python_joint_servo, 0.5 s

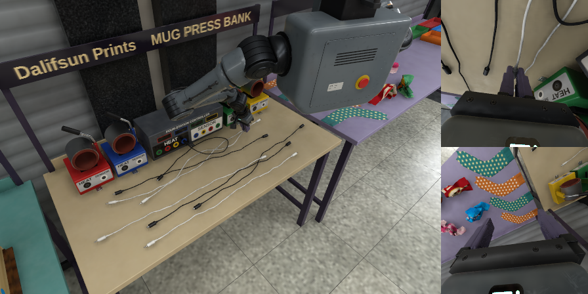R joints 134 -11 122 75 84 47 -144, 541 -374 1342, 0 0 -100, 0 100 0, 94. L joints 31 48 -70 113 -50 -38 66, 347 124 859, 18 -31 -93, 85 52 0, 10. Torso joints 537. Base. Camera -694 587 1730, 71 -22 -66, -30 -95 0
right.servo_j([2.341, -0.196, 2.121, 1.307, 1.465, 0.813, -2.509])
right.gripper.move(0.094)
left.servo_j([0.535, 0.838, -1.218, 1.976, -0.871, -0.669, 1.153])
left.gripper.move(0.010)
torso.move(0.537)
base.move(0.000, 0.000, 0.000)

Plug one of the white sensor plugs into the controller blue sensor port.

left.servo_j([0.472, 1.007, -1.141, 2.187, -0.895, -0.774, 1.500])
left.gripper.move(0.000)
